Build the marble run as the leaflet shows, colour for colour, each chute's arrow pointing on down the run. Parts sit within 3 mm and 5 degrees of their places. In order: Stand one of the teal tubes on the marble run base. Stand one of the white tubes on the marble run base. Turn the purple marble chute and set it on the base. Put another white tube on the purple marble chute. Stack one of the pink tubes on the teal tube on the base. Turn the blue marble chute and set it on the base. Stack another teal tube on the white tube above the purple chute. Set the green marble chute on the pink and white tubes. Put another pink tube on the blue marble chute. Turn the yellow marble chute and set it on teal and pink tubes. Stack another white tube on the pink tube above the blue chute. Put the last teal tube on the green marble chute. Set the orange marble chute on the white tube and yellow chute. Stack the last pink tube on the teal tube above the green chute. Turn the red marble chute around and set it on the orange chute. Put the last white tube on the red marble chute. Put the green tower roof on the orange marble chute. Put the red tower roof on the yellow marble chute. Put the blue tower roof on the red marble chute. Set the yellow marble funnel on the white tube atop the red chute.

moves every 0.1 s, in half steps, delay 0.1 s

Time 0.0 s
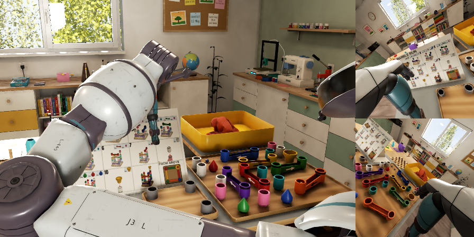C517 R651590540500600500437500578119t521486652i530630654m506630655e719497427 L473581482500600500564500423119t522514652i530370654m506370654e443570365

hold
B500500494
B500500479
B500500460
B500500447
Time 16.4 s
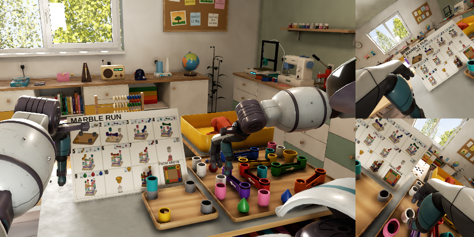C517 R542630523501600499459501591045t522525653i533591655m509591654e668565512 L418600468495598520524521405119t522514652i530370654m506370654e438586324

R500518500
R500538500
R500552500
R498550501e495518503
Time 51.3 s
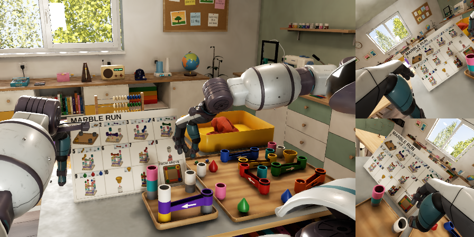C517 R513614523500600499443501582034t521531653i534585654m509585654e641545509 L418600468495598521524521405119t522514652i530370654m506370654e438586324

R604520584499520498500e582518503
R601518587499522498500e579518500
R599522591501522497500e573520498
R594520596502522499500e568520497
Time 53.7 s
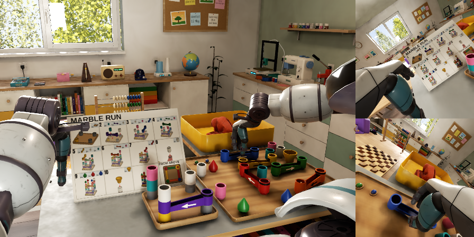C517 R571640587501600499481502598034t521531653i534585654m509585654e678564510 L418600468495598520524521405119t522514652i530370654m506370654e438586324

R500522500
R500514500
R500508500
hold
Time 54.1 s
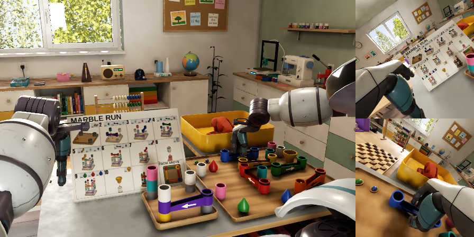C517 R571644587501600499481501598034t521531653i534585654m509585654e677565510 L418600468495598520524521405119t522514652i530370654m506370654e438586324

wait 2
Rt500502500i500497500m500497500
Rt500506500i500494500m500494500
Rt500509500i500496500m500496500
Rt500503500i500496500m500496500
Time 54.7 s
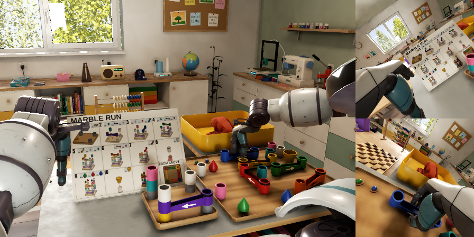C517 R571644587501600499481501598029t522533653i534582654m509582654e677565510 L418600468495598520524521405119t522514652i530370654m506370654e438586324

Rt500503500i500496500m500496500
Rt500499500i500501500m501500500
Rt501512497i499496499m500496498
R500498500t502524493i498490497m499491496
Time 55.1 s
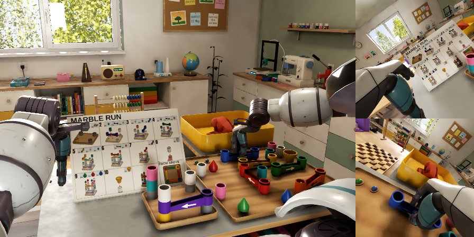C517 R571644587501600499481501598023t521536653i534579655m509579655e677565510 L418600468495598520524521405119t522514652i530370654m506370654e438586324

R499482498t503532488i498484495m499486494
R497462495
R487442480501494502500t503529489i498483495m499484494
R477434460500484500500t503528490i498484495e512472492
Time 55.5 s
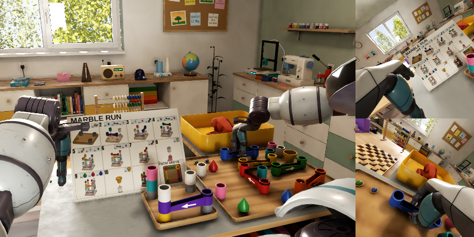C517 R571641587501600499481501598019t522540652i534579654m509579654e678564510 L418600468495598520524521405119t522514652i530370654m506370654e438586324

R464436438502474499500t503527490m499485494e513470491
R454446424500466500500t503525491i498486495m500487494e510476493
R450464416500458500500t502523492i498487496m500488495e512486494
R449476414500454500500t502522493i498488496m499489495e511490495
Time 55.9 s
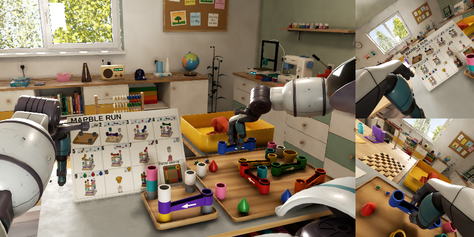C517 R564629576501600500465500594019t522540653i534579654m509579654e680559508 L418600468495598521524521405119t522514652i530370654m506370654e438586324

R450480416500452500500t502521493e505494497
R452482415497450499500t502520494i498489497m499490496e502498499
R451480417497448499500e500500500
R452484419498446501500e492500502
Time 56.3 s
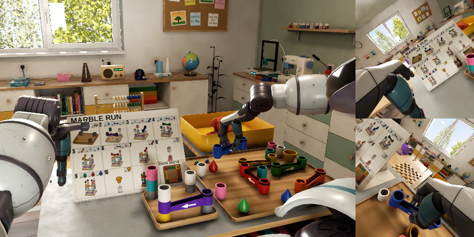C517 R554624559501600501437500578019t522539653i533579654m509579654e681558507 L418600468495598521524521405119t522514652i530370654m506370654e438586324

R453484421498446501500e490500503
R453482421498446501500e487504505
R453482421498448501500e477506507
R453484421498448501500e475508508
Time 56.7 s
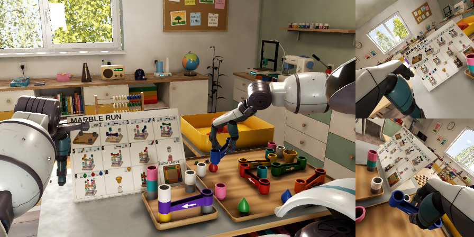C517 R546621545501600501415501553019t521539653i533579655m509579654e679557508 L418600468495598520524521405119t522514652i530370654m506370654e438586324

R452482419498448501500e469506509
R451484417497448499500e459512512
R451484417497448499500t502519494i499490497e455512512
R450484416497450499500e447508511
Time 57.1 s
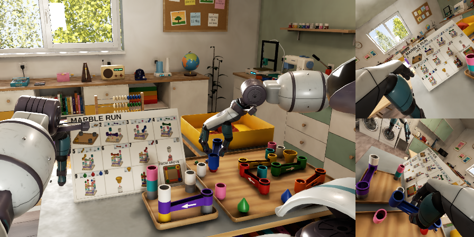C517 R535617527501600501401501516019t521539653i533579655m509579654e673559510 L418600468495598520524521405119t522514652i530370654m506370654e438586324

R448482412498454501500e443510511
R445484411498456501500e437506510
R450488416498462501500
R455496426497470499500
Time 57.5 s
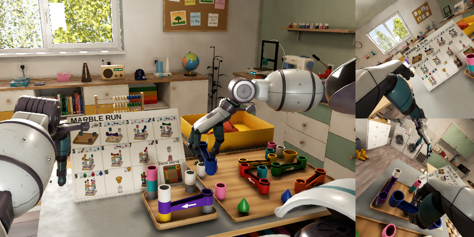C517 R525613510500600501402500483019t522539653i533579655m509579654e663560512 L418600468495598520524521405119t522514652i530370654m506370654e438586324

R468504447497480499500
R480510465497488499500
R492510484500496500500
hold
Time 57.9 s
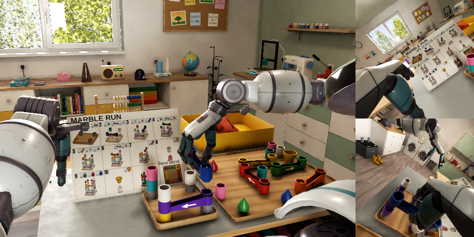C517 R518614498501600500406501467019t522539653i533579655m509579654e654562513 L418600468495598520524521405119t522514652i530370654m506370654e437587324

hold
R501500502498500501500
hold
hold
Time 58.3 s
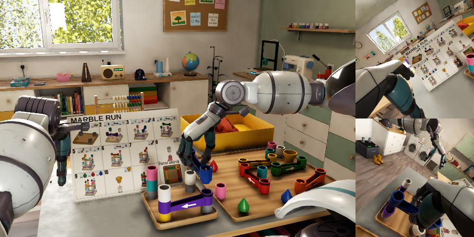C517 R518614497501600500406501467019t522539653i533579655m509579654e653562513 L418600468495598520524521405119t522514652i530370654m506370654e437587324

R504520503e504502500
R508538507
R508544507
R504536503
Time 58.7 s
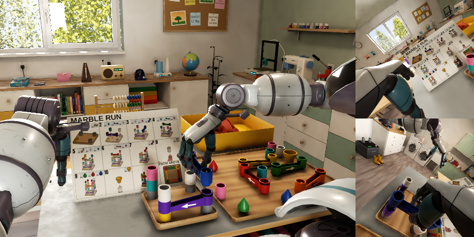C517 R518618498501600500406500467019t522539653i533579655m509579654e654563513 L418599468495598521524521405119t522514652i530370654m506370654e438586324

R500526500
R500518500
R500512500
R500510500
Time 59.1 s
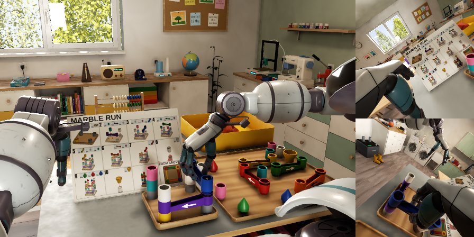C517 R519624498500600499406500467019t521539653i533579655m509579654e655566514 L418600468495598520524521405119t522514652i530370654m506370654e438586324

R500510500
R500508500
hold
hold
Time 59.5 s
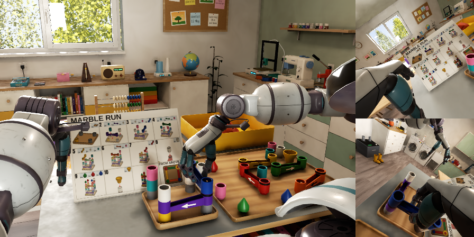C517 R519626498500600500406500467019t521539653i533579655m509579654e655567514 L418600468495598520524521405119t522514652i530370654m506370654e438586324

R500504500t501510497i499495498m500495498
Rt501500500i500499500m500499500
Rt500499500i500501500m500501500
hold
Rt500500499i500501500m500501500
R500500500t500499500i500501500m500501500
R500482500t500495500i500505500m500505500e499486498
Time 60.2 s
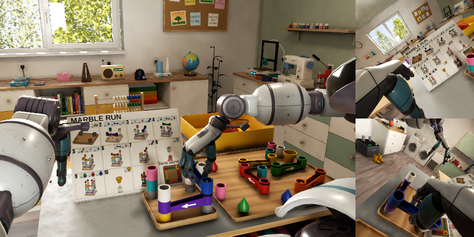C517 R519626498500600500406500467023t521536653i533580655m509580654e655568514 L418600468495598520524521405119t522514652i530370654m506370654e438586324

R501462502t500496501i500503500m500503500e503474496
R511444512502502499500t500495500i500505500m500505500
R528442528502506499500t500493500i500506500m500507500
R552454552500512500500m500506500
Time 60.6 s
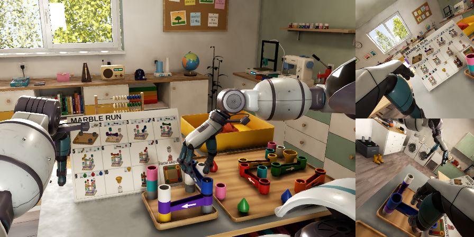C517 R519621499500600500406500467031t521532653i534584655m509584654e655564513 L418600468495598520524521405119t522514652i530370654m506370654e438586324

R570470574498516501500e572496492
R582492586499520498500e581500487
R584502589500524500500e580502486
R584512589500528500500e579508484
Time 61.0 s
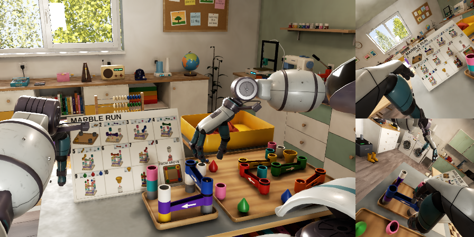C517 R532613512500600500403500477043t521526653i534590655m509590654e668562511 L418600468495598521524521405119t522514652i530370654m506370654e438586324

R584508589500528500500e580510481
R585512587499530498500e573510480
R583512588501530497500e564508480
R581510587502532499500e565506478
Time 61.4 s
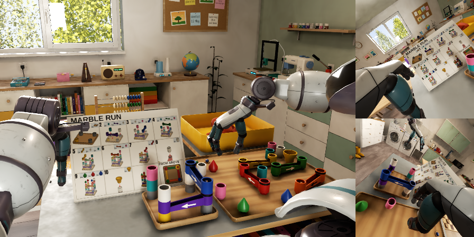C517 R549615530500600499400500496043t521526653i534590655m509590654e684565508 L418600468495598521524521405119t522514652i530370654m506370654e438586324

R582512586502532499500e561508478
R582512586500532500500e558508477
R582512586500532500500e550508479
R582512586500532500500e544506480
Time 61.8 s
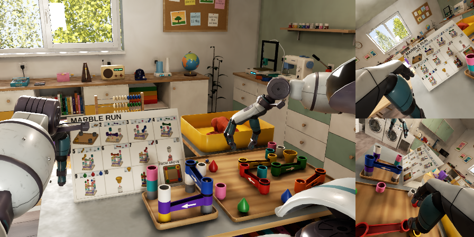C517 R566618547500600499402501519043t521526653i534590655m509590654e696566504 L418600468495598521524521405119t522514652i530370654m506370654e438586324

R583510588502532499500e540508482
R583512588502530499500e534504483
R583510588502528499500
R585516587502526499500
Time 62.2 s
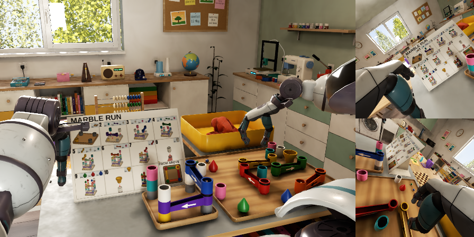C517 R582620565500600499408501540043t521526653i534590655m509590654e705568500 L418600468495598521524521405119t522514652i530370654m506370654e438586324

R583520588502524499500
R574530579500520500500e513510495
R560534564500516500500
R539536541502510499500
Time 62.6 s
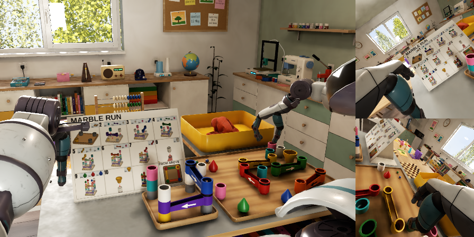C517 R599624581500600498416501554043t521526653i534590655m509590654e709570498 L418600468495598521524521405119t522514652i530370654m506370654e438586324

R522534520
R508522507502502499500
hold
hold
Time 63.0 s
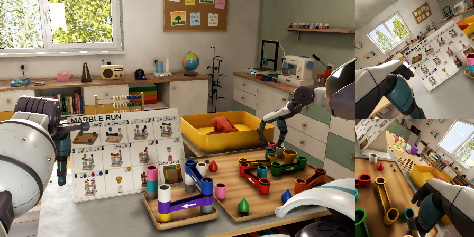C517 R605631587500600499419501558043t521526653i534590655m509590654e710573497 L418600468495598520524521405119t522514652i530370654m506370654e438586324

hold
hold
R497518499
R497536499
R499550498
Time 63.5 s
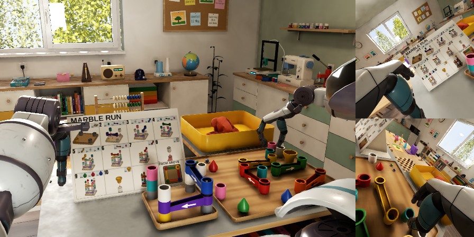C517 R605631587500600499419501558043t521526653i534590655m509590654e710573497 L418600468495598520524521405119t522514652i530370654m506370654e438586324

R500546500e500506500
R500538500e500504500
R500524500
R502516499
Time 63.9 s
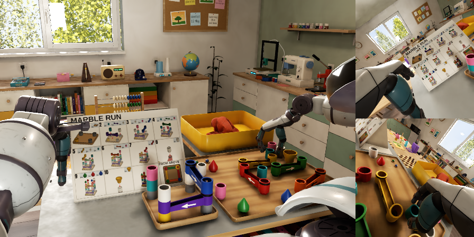C517 R604640587500600499419501558043t521526653i534590655m509590654e709575498 L418599468495598521524521405119t522514652i530370654m506370654e438586324

hold
R500500500
hold
hold
Rt500504500i500496500m500497500
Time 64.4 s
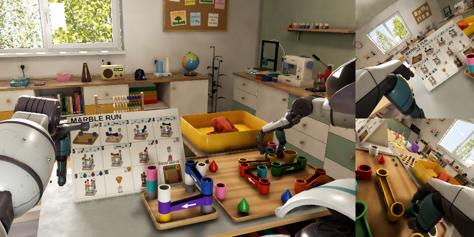C517 R604642587500600499419501558043t521526653i534590655m509590654e709575498 L418600468495598520524521405119t522514652i530370654m506370654e438586324

Rt500505500i500495500m500493500
Rt500505500i500495500m500495500
Rt500504500i500495500m500495500
Rt500503500i500495500m500495500
Rt500504499i500498499m500497499
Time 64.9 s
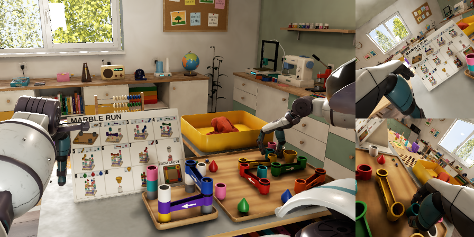C517 R604642587500600499419501558033t521531653i534584655m509585655e709575498 L418600468495598520524521405119t522514652i530370654m506370654e438586324

Rt501517496i499493498m500493497
R500498500t503529491i498488496m499488495
R500480500t503529491i498487496m499487495
R497458499i498486496m499485495
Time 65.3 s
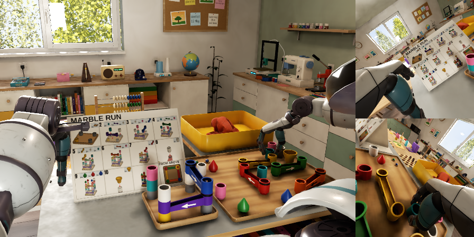C517 R604642587500600499419501558029t522534653i533582654m509583654e709575498 L418600468495598520524521405119t522514652i530370654m506370654e438586324

R491436491
R480424479499502498500t502526492m500486495
R457426455499504498500t502525493i499488497m500487495e497468499
R433436431500506500500t502523493m500488495e493464499
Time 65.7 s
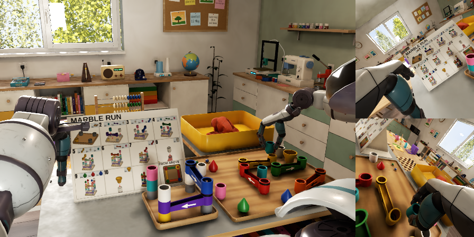C517 R603631585500600499419501559028t522534653i533581654m509583654e710573497 L418600468495598520524521405119t522514652i530370654m506370654e438586324

R418454414500506500500t502522494i499490497m500489496e485470506
R411468406500508500500t502520494m499490496e478476509
R408476404500508500500t502519495i498491498e472474512
R408480404500510500500t502518495i498492498m499491497e461470516
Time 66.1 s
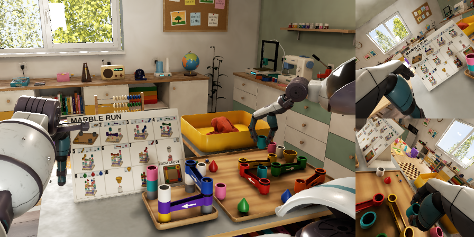C517 R588621570501600499422501563028t521533653i534581654m509583654e707567498 L418600468495598521524521405119t522514652i530370654m506370654e438586324

R408476404498510501500m500491497e453466518
R407482402497510499500e447470520
R408476404500510500500e441470521
R408478404500512500500t501518495e430466522
